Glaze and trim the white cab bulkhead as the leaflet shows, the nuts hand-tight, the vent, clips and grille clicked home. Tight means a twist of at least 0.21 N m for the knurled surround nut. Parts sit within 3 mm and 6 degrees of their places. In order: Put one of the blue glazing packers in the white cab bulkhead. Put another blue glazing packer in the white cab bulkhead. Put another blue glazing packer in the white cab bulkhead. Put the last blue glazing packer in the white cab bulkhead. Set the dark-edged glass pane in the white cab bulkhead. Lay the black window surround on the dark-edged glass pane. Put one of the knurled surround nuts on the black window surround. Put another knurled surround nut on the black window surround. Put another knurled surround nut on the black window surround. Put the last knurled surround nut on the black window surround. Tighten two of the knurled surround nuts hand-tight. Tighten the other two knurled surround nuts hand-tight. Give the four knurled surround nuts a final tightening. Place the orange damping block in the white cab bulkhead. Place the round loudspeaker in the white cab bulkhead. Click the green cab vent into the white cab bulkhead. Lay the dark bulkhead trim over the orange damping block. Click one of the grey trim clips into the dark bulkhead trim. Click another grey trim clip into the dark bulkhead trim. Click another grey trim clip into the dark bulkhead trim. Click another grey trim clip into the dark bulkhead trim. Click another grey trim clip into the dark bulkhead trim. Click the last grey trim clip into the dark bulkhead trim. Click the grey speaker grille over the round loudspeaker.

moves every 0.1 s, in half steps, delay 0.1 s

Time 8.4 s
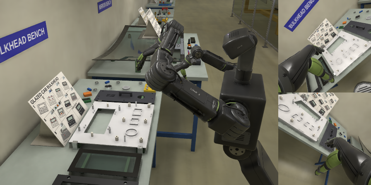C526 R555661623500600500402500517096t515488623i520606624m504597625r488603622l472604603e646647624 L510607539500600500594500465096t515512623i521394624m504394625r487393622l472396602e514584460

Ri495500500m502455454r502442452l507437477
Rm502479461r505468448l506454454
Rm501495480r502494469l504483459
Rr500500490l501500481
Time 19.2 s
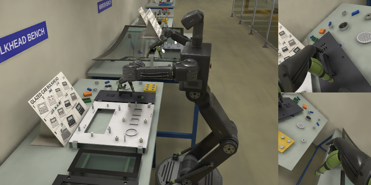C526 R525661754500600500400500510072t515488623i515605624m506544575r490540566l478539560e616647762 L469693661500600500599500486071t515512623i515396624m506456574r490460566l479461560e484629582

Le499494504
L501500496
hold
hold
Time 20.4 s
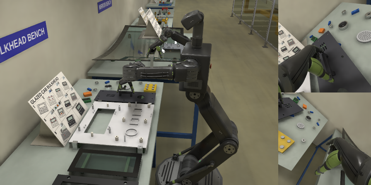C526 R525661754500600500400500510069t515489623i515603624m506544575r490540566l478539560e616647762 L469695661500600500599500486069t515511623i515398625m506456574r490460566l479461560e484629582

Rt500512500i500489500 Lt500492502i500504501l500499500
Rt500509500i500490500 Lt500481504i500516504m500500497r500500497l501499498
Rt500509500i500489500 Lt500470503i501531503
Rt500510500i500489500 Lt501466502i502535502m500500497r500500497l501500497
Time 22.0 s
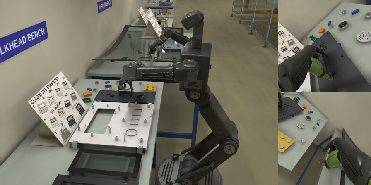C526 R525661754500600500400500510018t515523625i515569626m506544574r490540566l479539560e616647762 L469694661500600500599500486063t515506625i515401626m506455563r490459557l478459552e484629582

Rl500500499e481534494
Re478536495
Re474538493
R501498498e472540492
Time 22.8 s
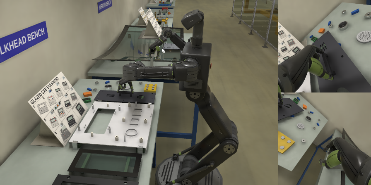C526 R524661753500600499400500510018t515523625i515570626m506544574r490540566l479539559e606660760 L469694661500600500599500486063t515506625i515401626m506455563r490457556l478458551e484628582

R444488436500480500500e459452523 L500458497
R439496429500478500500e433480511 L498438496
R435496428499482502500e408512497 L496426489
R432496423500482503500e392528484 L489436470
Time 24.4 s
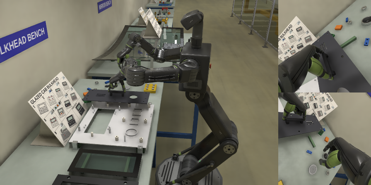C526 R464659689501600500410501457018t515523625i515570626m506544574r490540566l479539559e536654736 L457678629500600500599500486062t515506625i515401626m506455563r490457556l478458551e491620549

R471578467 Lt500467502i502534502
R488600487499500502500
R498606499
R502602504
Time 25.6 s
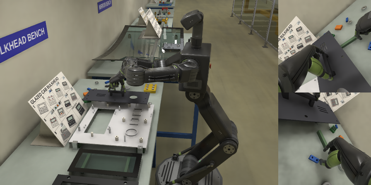C526 R456700680500600500413500451018t515523625i515570626m506544574r490540566l479539559e541673727 L457678629500600500599500486063t514506625i516402626m506455563r490457556l478458551e491620549

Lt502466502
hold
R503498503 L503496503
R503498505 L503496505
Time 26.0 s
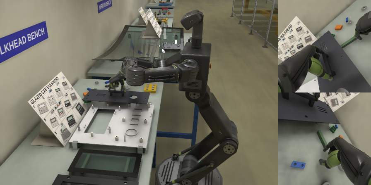C526 R456700680500600500413500451018t515523625i515570626m506544574r490540566l479539559e541673727 L457678629500600500599500486063t515506625i516402626m506455563r490457556l478458551e491620549

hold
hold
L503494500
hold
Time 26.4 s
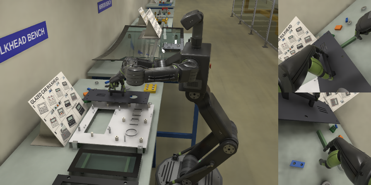C526 R456700681500600500413500451018t515523625i515570626m506544574r490540566l479539559e541673728 L457678630500600500599500486063t515506625i516402626m506455563r490457556l478458551e491620550

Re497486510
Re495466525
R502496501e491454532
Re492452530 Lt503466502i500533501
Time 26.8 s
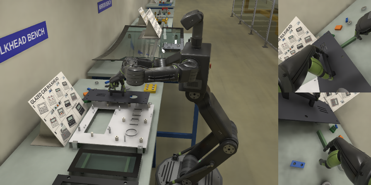C526 R456700681500600500413500451018t515523625i515570626m506544574r490540566l479539559e540669730 L457678630500600500599500486063t515506625i516402626m506455563r490457556l478458551e491620550

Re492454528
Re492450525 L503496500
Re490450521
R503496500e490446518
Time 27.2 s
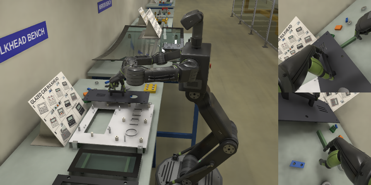C526 R456700681500600500413500451018t515523625i515570626m506544574r490540566l479539559e539659737 L457678630500600500599500486063t517507625i514403626m506455563r490457556l478458551e491620550

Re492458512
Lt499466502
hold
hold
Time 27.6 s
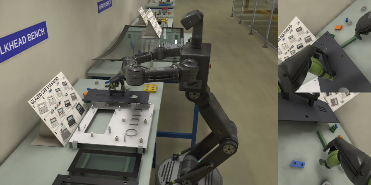C526 R456700681500600500413500451018t515523625i515570626m506544574r490540566l479539559e537650739 L457678630500600500599500486063t517507625i514403626m506455563r490457556l478458551e491620550

R506476500
R513454498500498500500
R531446492500492500500
R551454486500484500500
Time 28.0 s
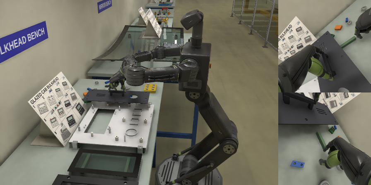C526 R457695681500600500413500451018t515523625i515570626m506544574r490540566l479539559e538648740 L457678630500600500599500486063t516507625i514403626m506455563r490457556l478458551e491620550

R568474482500476500500 Lt499466502i503532502
R576498479500470500500
R564526481500478500500
R546546487498488499500e518516510
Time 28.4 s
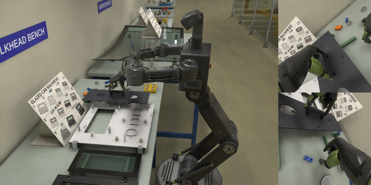C526 R470690677499600500422500437018t515523625i515570626m506544574r490540566l479539559e543647746 L458678630500600500599500486063t515506625i516402626m506455563r490457556l478458551e491620550

R526548494498494499500e511520502
R511536499e507518498
R503518500
R503504500
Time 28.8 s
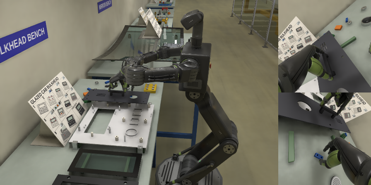C526 R476699675500600500426500432018t515523625i515570626m506544574r490540566l479539559e546651747 L457678630500600500599500486063t514506625i516402626m506455563r490457556l478458551e491620550

hold
R503498500
hold
hold
R501510498 Lt502466502
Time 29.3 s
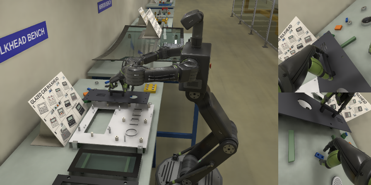C526 R476700675500600500426500433018t515523625i515570626m506544574r490540566l479539559e546651747 L457678630500600500599500486063t514506625i516402626m506455563r490457556l478458551e491620550

R501522498
R503524500
R503518500
R503514500
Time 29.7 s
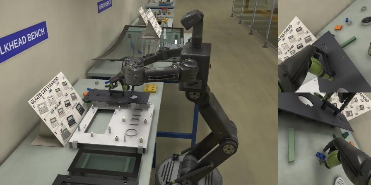C526 R476704675500600500426500432018t515523625i515570626m506544574r490540566l479539559e546653746 L457678630500600500599500486063t514506625i516402626m506455563r490457556l478458551e491620550

R501508498500500500500
R500502500 Lt503466502i500534501
hold
hold
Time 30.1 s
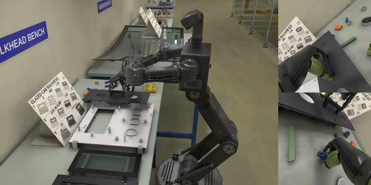C526 R476707675500600500426500432018t515523625i515570626m506544574r490540566l479539559e546654746 L457678630500600500599500486063t515506625i516402626m506455563r490457556l478458551e491620550

hold
Rt500507500i500494500 Lt501467502i502531502
Lt500469502i502529502
Rt499507500i500493500 Lt500470502i502528502
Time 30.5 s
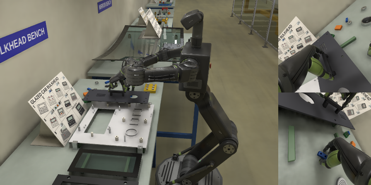C526 R476707675500600500426500432016t515525625i515569626m506544574r490540566l479539559e546655746 L457678630500600500599500486063t516507625i514403626m506455563r490457556l478458551e491620550

Rt500506500i501493500
Rt500506500i501493500 Lt499472502i501528502
Rt500506500i501493500
Rt501507498i501493498r500500499
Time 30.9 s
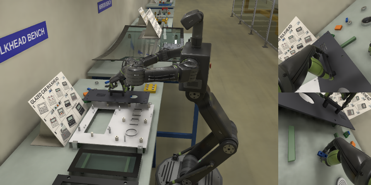C526 R476707675500600500426500432005t515532625i516561626m506544574r490540566l479539559e546654746 L457678630500600500599500486063t516507624i515403626m506455563r490457556l478458551e491620550

Rt501516494i502484493m500500497r500500497l500500498
Rt502525489i504476488
R503498500t503526489i505475489m500500497r500500497l501500497 Li501526502
Rt503527489i504475489m500500497r500500497
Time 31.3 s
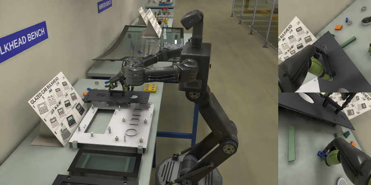C526 R476707675500600500426500432002t515534625i516559625m506544572r490540564l478539558e546654746 L457678630500600500599500486063t515507624i515403626m506455563r490457556l478458551e491620550

Rm500500497r500500497l501501498
Rt504526490m500500497r500500497l500501498
hold
R503496500m500500497r500500497l500500498
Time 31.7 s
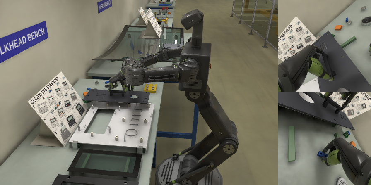C526 R476707675500600500426500432002t514534624i517559626m506544569r490540561l479540555e546654746 L457678630500600500599500486063t515507624i515403626m506455563r490457556l478458551e491620550

R502492501
R502478501i503474488m500500497r500501498l500501498
R503458500
R504436498t505525489m500501498r499501499l500501498
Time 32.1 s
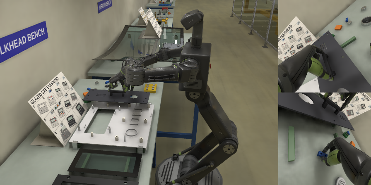C526 R476705675500600500426500432002t514535624i517559626m506544566r491540558l479541553e546654746 L457678630500600500599500486063t515507624i515403626m506455563r490457556l478458551e491620550

R504418498
R503408503i503474488m500501498r499501499
R504402511e494450510
R508414533e507454516
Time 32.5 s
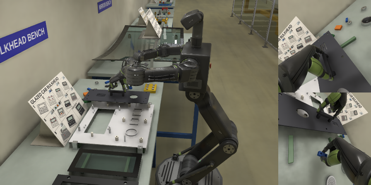C526 R476688675500600500426500432002t515535624i517559626m506545563r490541557l478542551e545647748 L457678630500600500599500486063t515507624i515403626m506455563r490457556l478458551e491620550

R514434560t505525490r500502499e529464530
R519458582
R523482593
R523492599 L508492515
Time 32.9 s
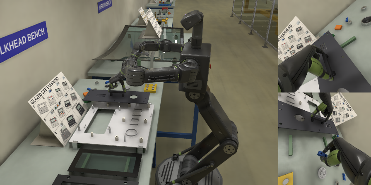C526 R479674687500600500426500433003t516534624i516559626m506545562r490543556l478542551e551639754 L457678630501600500599500486063t515507624i515403626m506455563r490457556l478458551e491621550

R522500598 L517496538
R518506584 L524496561
R514518560 L531494571e476494577
R510516535 L534496577e479490580
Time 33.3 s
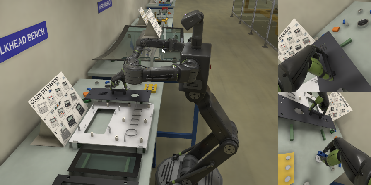C526 R483674707500600500426500432003t516534624i516559626m506545562r490543556l478542551e564639761 L460678638500600500599500486063t515507624i515403626m506455563r490457556l478458551e488621557

R505508512 L534498580
L532510573
L526526565502500501500
L518548544
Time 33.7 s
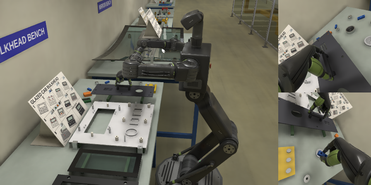C526 R484677712500600500426500432003t516534624i516559626m506545562r490543556l478542551e567639762 L467679655500600500599500486063t515507624i515403626m506455563r490457556l478458551e484620575

L510562519e496534529
L503554503e500530513
L500532497e499520504
L504520495e500512503
